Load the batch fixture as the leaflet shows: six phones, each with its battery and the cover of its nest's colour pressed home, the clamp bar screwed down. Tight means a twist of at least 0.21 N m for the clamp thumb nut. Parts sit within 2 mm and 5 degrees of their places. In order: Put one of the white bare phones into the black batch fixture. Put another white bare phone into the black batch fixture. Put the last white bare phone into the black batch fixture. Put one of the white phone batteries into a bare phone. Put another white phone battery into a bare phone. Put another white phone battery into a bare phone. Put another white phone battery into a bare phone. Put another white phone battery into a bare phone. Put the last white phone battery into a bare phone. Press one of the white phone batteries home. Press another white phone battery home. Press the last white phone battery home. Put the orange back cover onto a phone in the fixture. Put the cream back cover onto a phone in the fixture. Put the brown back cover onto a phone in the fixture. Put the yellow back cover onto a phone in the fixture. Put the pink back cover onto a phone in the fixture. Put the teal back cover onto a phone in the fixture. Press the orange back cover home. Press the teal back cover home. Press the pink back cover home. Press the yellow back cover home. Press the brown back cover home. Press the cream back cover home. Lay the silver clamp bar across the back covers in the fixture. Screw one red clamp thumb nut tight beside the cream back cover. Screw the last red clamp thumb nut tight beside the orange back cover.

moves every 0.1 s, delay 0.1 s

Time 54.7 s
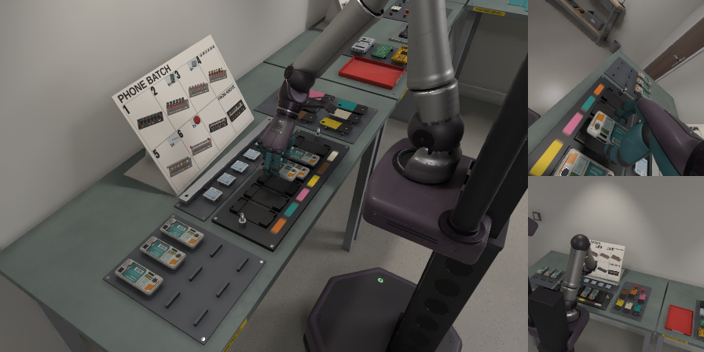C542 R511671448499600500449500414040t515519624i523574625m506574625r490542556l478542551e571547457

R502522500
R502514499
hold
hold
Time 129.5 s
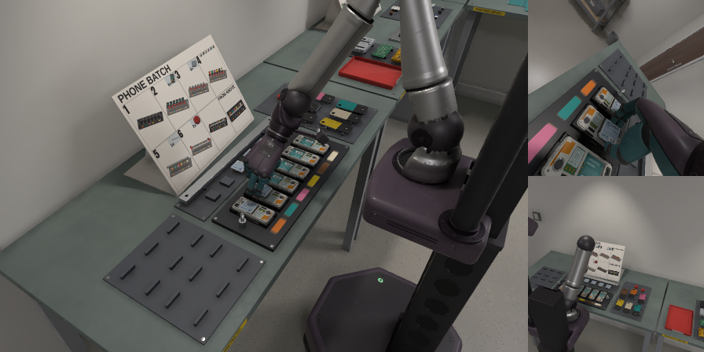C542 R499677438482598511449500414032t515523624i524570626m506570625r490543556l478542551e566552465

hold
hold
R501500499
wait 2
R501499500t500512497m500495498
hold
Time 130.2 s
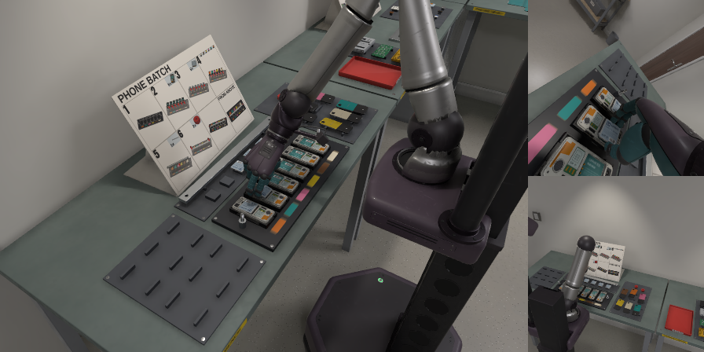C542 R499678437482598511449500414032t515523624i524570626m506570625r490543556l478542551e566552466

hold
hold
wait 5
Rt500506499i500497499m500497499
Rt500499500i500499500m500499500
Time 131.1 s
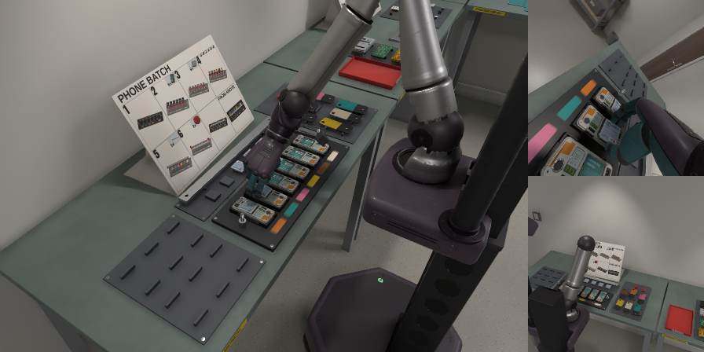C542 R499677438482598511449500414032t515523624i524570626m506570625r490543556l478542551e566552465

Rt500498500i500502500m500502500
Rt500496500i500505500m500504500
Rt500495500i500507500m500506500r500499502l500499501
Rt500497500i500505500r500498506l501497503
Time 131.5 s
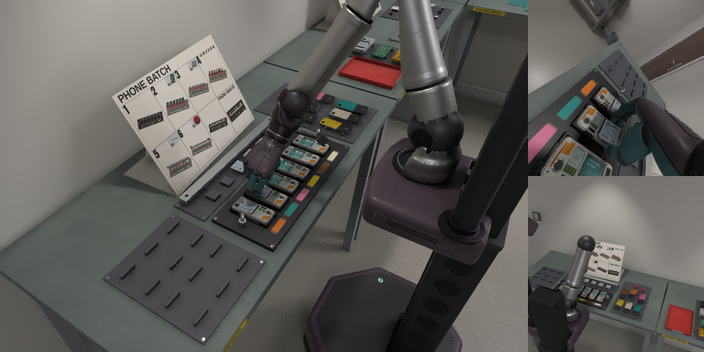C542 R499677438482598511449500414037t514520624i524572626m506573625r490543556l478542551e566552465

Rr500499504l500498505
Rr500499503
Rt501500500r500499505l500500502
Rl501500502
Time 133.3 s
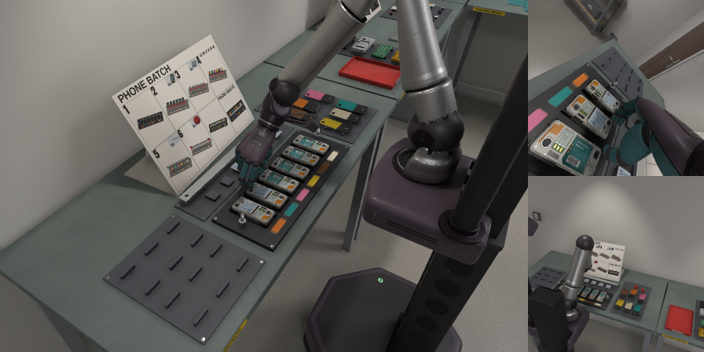C542 R494675446487599507449499414045t515517624i524576626m506577625r490540566l478539559e565552464

R474503546496500492500e472520512
R476501541496500493500
R480501535497500494500
R485503526497500495500
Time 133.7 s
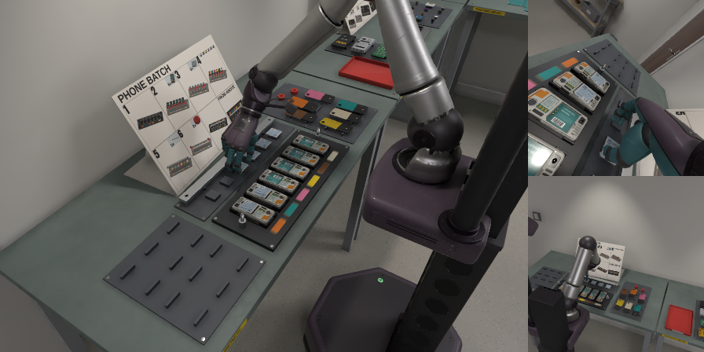C542 R485676460496600502449500414045t515517624i524576626m506577625r490540566l478539559e556558468

R490508519
R495512511
R498514506
R500514503
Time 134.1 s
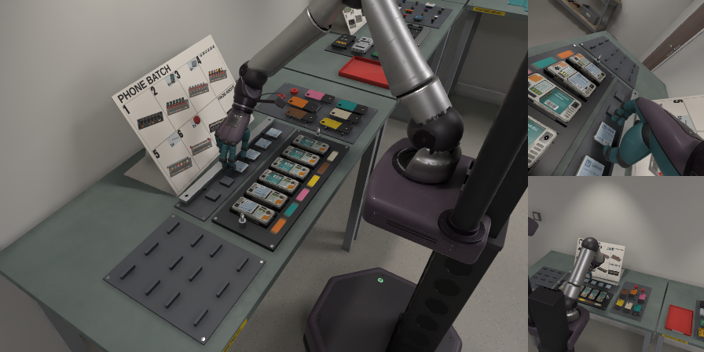C542 R482678466500600500449500414045t515517624i524576626m506577625r490540566l478539559e551563471

R501511501
R501508500
hold
hold
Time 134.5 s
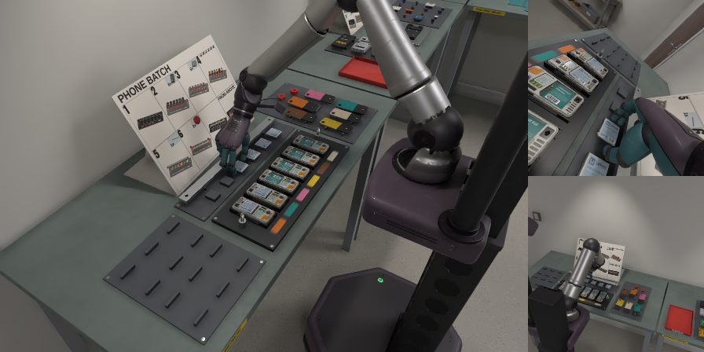C542 R482682467500600500449500414045t515517624i524576626m506577625r490540566l478539559e550566473

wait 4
R501498500
hold
hold
R502498499
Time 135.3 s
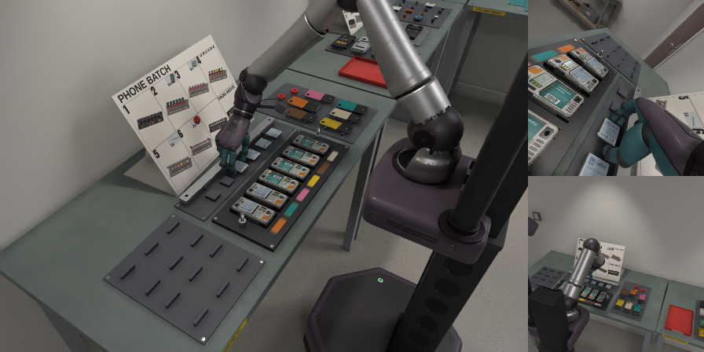C542 R482682467500600500449500414045t515517624i524576626m506577625r490540566l478539559e549566473

hold
hold
R501499500
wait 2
Rt500505500i500494500m500495500
hold
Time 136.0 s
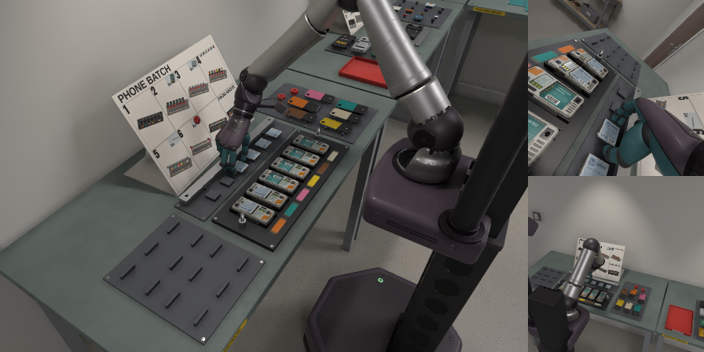C542 R482682466500600500449500414044t515517624i524576626m506577625r490540566l478539559e550565473

Ri500494500m500495500
Rt500504500i500494500m500495500
Rt500499500i500499500m500495500
Rm500498500
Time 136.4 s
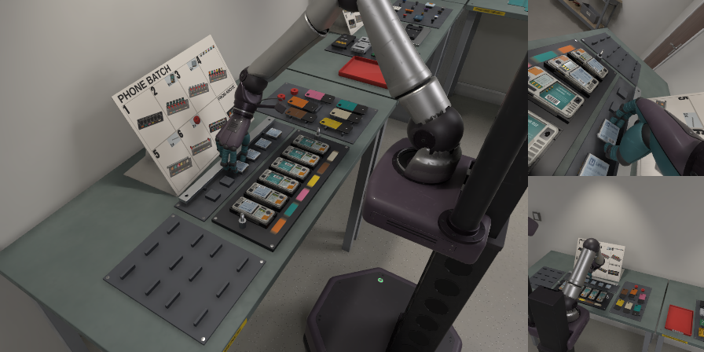C542 R482682466500600500449500414034t515521624i524570626m506570625r490540566l478539559e550565473

Rt500505499i499496499m500499499
Rt501512498i499493498m500498498r500500497l501500498
Rt501515497i499492498m500495498
Rr500500497l501501497
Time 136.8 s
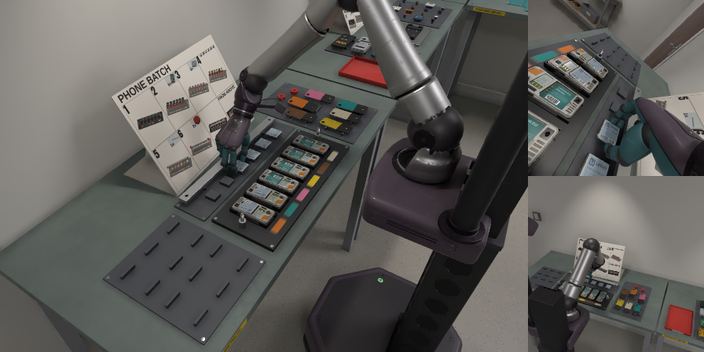C542 R482682466500600500449500414033t515521624i524569625m506570625r490540564l479539558e550565473

Rr500500497
Rt501513498r500500497l500500498
Rr500500497l500500498
R501496500
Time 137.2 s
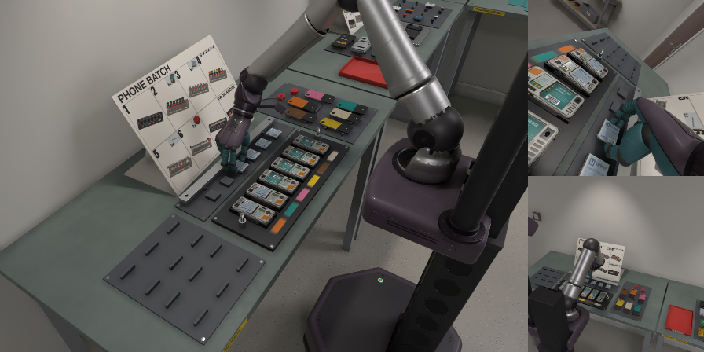C542 R482682466500600500449500414032t515521624i524569625m506569625r490540561l479540555e550565473

R502492500r500501497l500501498
R502486500
R503482500
R507483496501500501500r499501498l500501498
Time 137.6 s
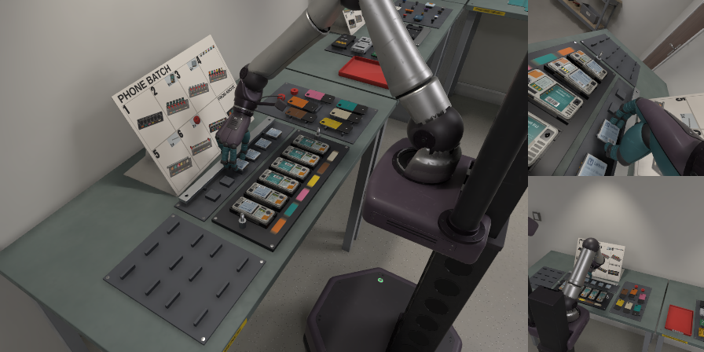C542 R482679466499600500449500414032t515522624i524569625m506569625r490541558l479541553e551564473

R514486492502500503500
R523491487503500504500
R530494483503500506500r500502499e524480488
R537497478504500507500
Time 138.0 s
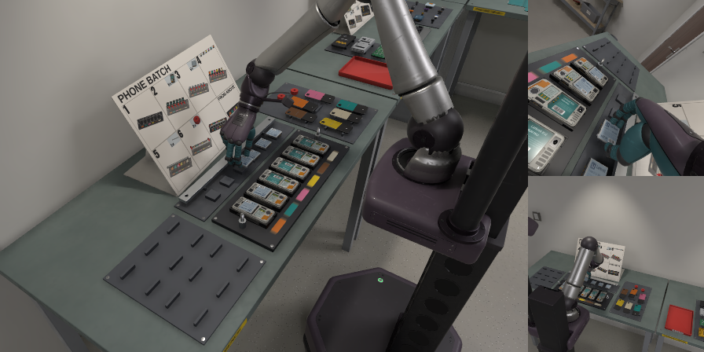C542 R486675464496600502449500414032t515522624i524569625m506569625r490542556l478542551e555560470

R542499475505500509500
R542499475505500509500
R539499477505500508500
R532500481504499506500
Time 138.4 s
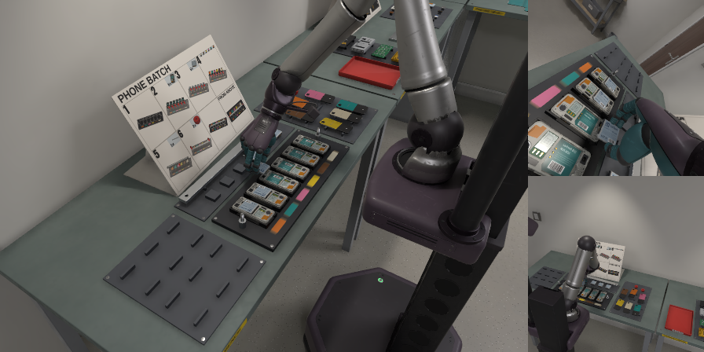C542 R499675456487599508449500414032t515522624i524569625m506569625r490543556l478542551e566553466

R526502484503499505500
R517504490
R511506494501500502500
hold
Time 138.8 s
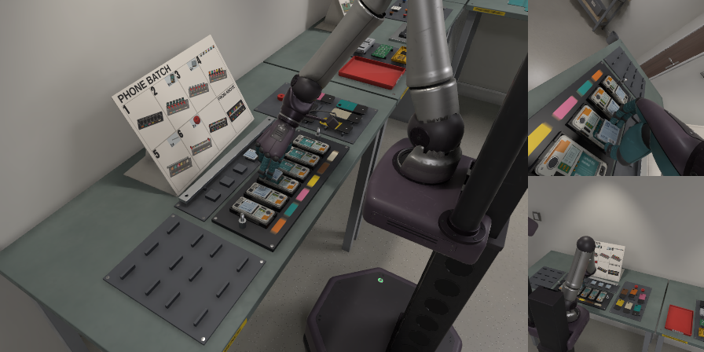C542 R506675452481598511449500414032t515522624i524569625m506569625r490543556l478542551e573550465

hold
hold
Rt502513498
hold
hold
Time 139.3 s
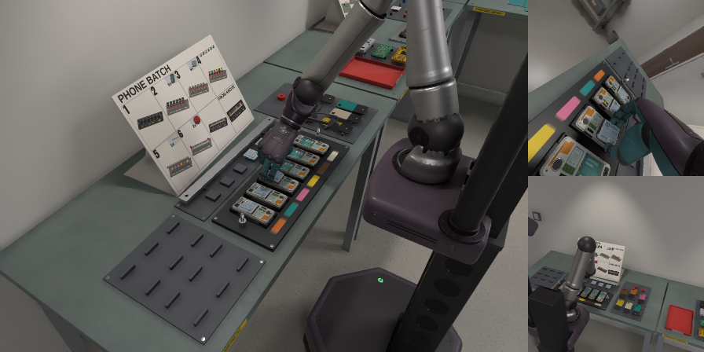C542 R507676451481598511449500414032t515522624i524569625m506569625r490543556l478542551e573550466

hold
R500500500501502500500
R500500499502504500500
R500500499
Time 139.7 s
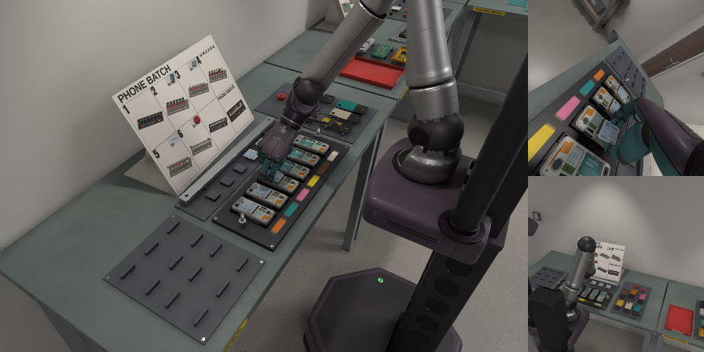C542 R507677451481597512448501414032t515522625i524569625m506569625r490543556l478542551e573550466

R501500500
R501500500
R501501500
hold
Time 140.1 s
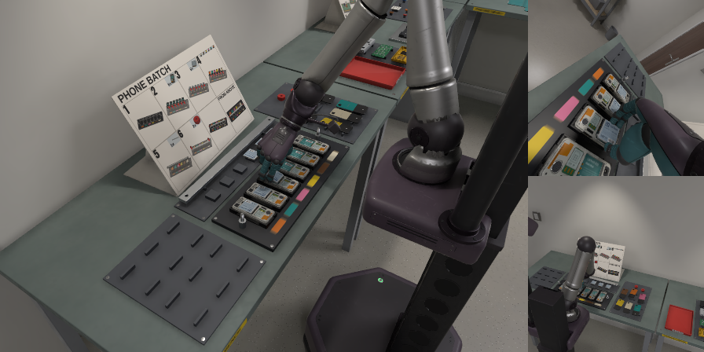C542 R507677451482597514446502416032t515522625i524569625m506569625r490543556l478542551e573550465

R502500499
hold
hold
hold
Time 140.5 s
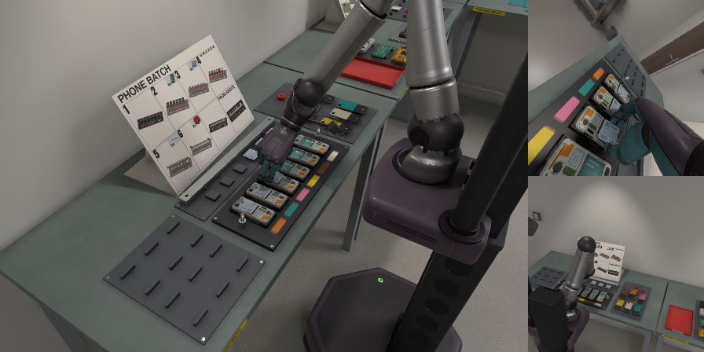C542 R507677451482597514446502416032t515522625i524569625m506569625r490543556l478542551e573550466

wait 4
Rt501507499i500497500m500498500
Rt499500500i500499500m500499500
Rt500498500i500502500m500502500
Rt500496500i500504500m500504500
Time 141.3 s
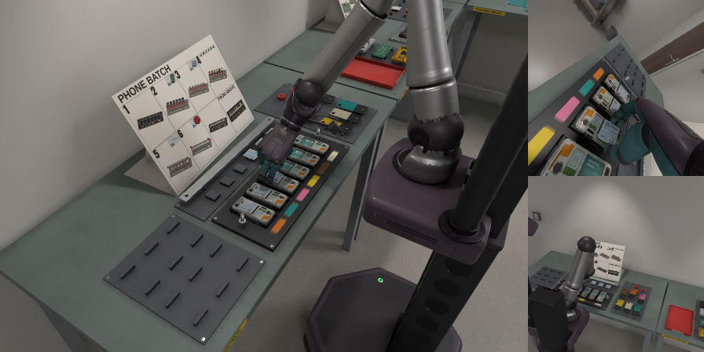C542 R507677451482597514446502416034t515520625i524569626m507570625r490543556l478542551e573550465

Rt500495500i500508500m500507500r500499502l500499501
Rt500497500i500506500m500505500r500496504l501497503
Rr500499505l500498505
Rr500499503l500499503
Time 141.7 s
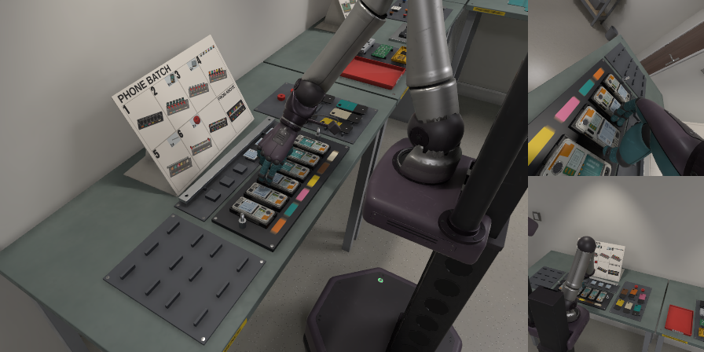C542 R507677451482597514446502416045t515516625i524577626m507576625r490541559l479539553e573550465

Rt500501500r500501504l500500502
Rr500500504l501500502
hold
Rr500500502l500500502
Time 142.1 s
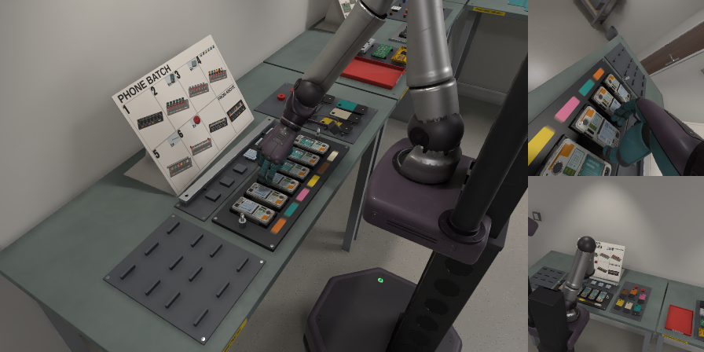C542 R507677451482597514446502416045t515517625i524577626m507577625r490541564l479539557e573550465

Rr500500502l500500502
Rr500499501
Rr500499501l500500501
R502495501
R501491502
R499489506499500499500
R494490510498500498500
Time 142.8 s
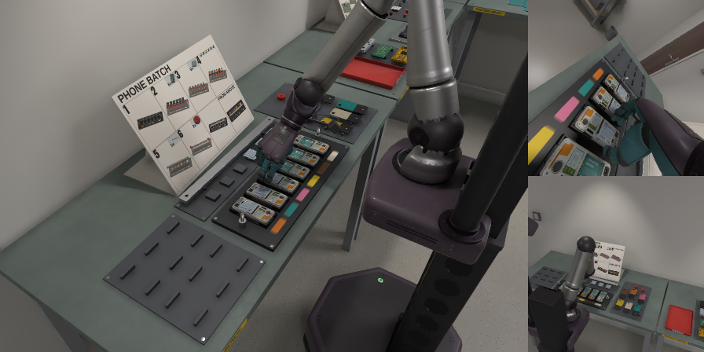C542 R507676451481597514446502416045t515517625i524577626m507577625r490540566l478539559e574549464

R490494518497500496500
R486498525497499495500
R482502534496499494500
R478503540495499493500
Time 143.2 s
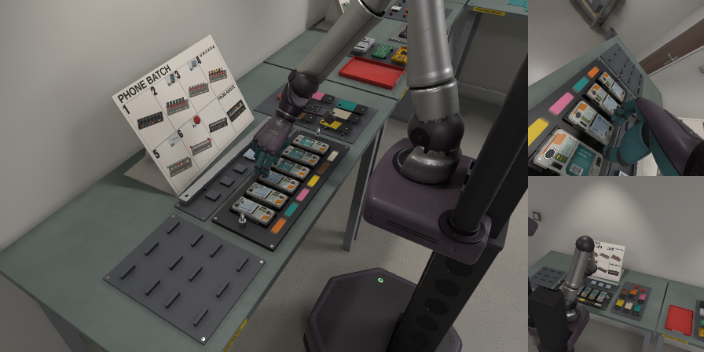C542 R504674456485598511446501416045t515517625i524577626m507577625r490540566l478539559e572549464

R475503545494499492500
R474502546494499492500
R478502541495499493500
R482503534496499494500
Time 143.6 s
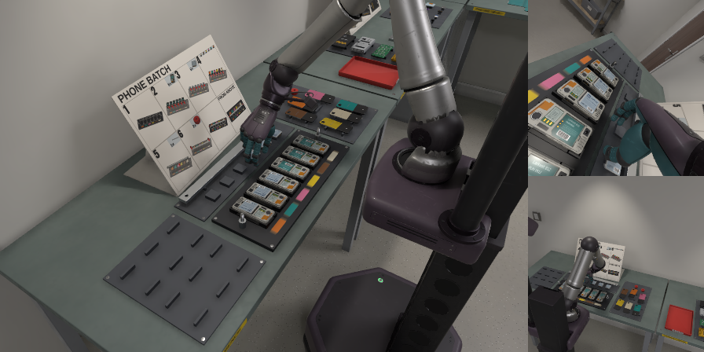C542 R496675469493600504448500415045t515517625i524577626m507577625r490540566l478539559e564556471

R487505524e481517510
R491508517498500497500
R494510509499500498500
R497512504
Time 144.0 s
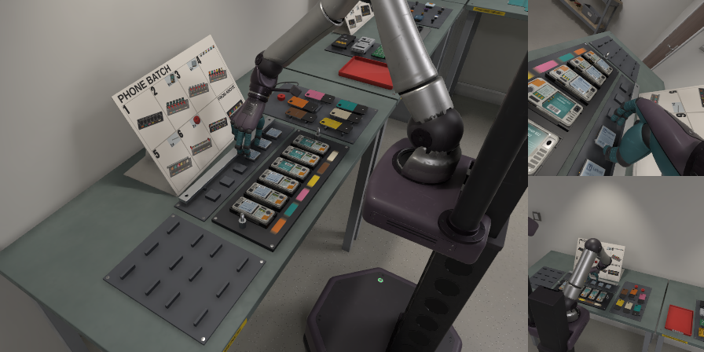C542 R491676479499600500449500414045t515517625i524577626m507577625r490540566l478539559e557562475

R499512501
R500511501
R500507501
R500504500
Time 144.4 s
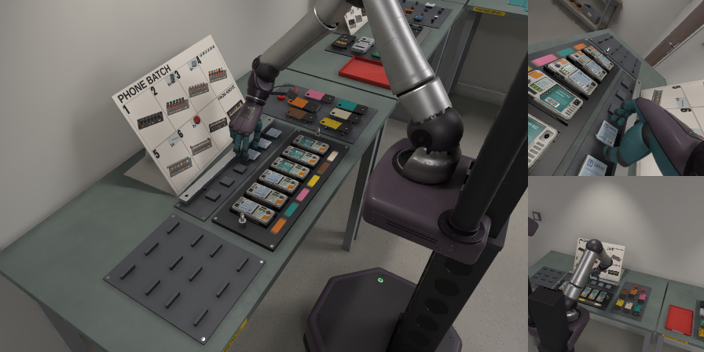C542 R490680480500600500449500414045t515517625i524577626m507577625r490540566l478539559e555565477

hold
hold
hold
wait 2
R502500501
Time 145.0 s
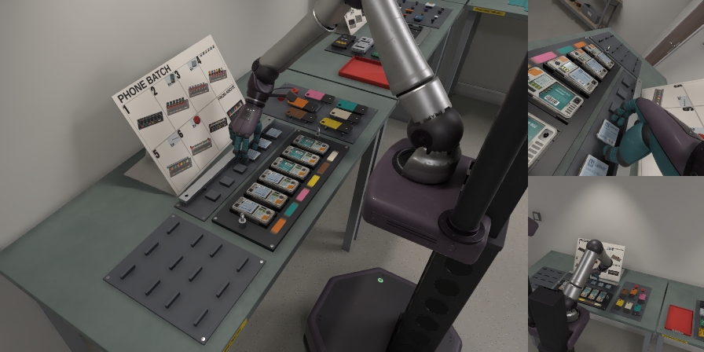C542 R490682480500600500449500414045t515517625i524577626m507577625r490540566l478539559e554565478

R502501501
R502502501
hold
hold
hold
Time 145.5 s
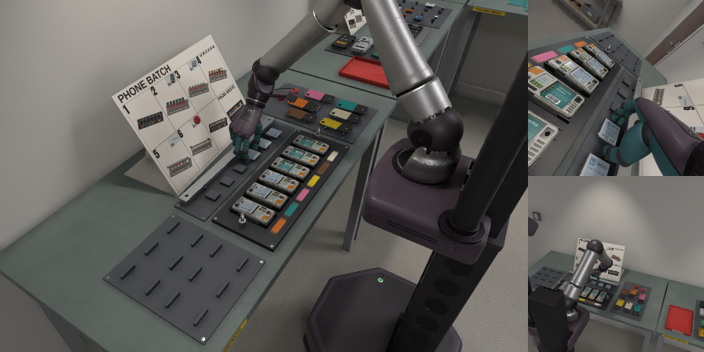C542 R490682480500600500449500414045t515517625i524577626m507577625r490540566l478539559e554566478

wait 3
Rt500506500i499494500m500495500
hold
Rt500505500i500494500m500495500
Rt500505500i500494500m500495500
Rt500500499i500499500m500495500
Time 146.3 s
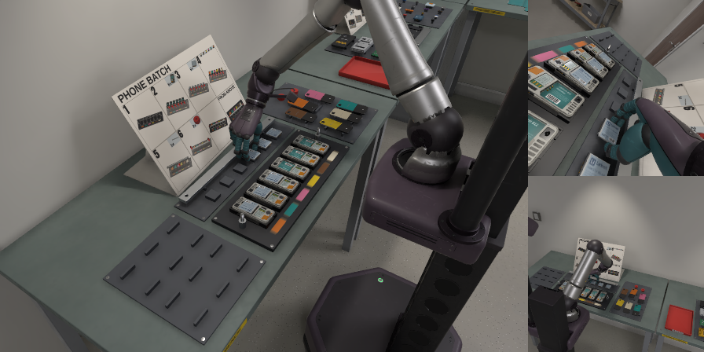C542 R490682480500600500449500414035t515522625i524572626m507572625r490540566l478539559e554566478

Rt500505499i500498499m500499499
Rt501511498i499496499m500498499r500500498l501500499
Rt501516497i499494498m499496498r500500497l501501497
Rt501514497r500500497
